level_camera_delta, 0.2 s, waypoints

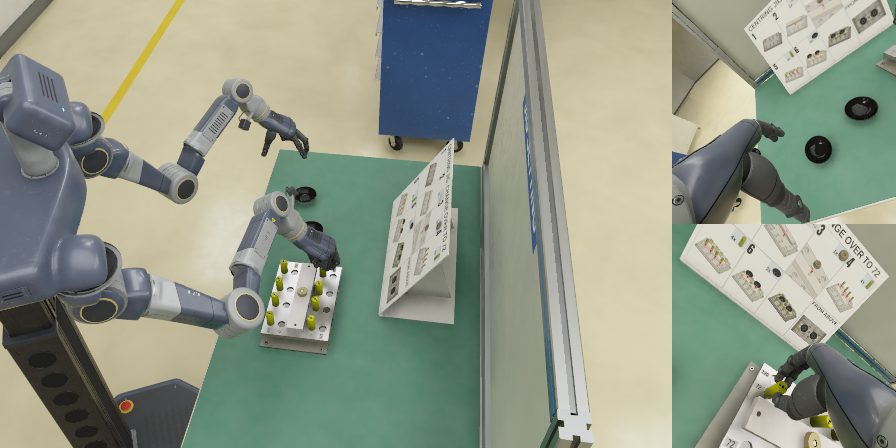R -59 1319 1118, 0 100 -1, 99 0 -15, 12, tips 15 34 125, 24 60 126, 6 60 125, -10 42 57, -22 41 52. L -172 1243 1477, 0 100 0, -100 0 3, 96, tips 15 12 123, 23 -106 124, 6 -106 125, -10 -40 66, -21 -39 60. Base. Camera 1394, -1 72 69, 100 2 0

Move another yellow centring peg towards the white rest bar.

R500504500500500500488t501509498i499496498m500497499r500500500l500500500 L500500500t500500500i499500500m500500500r500500500l500500501 B500500500
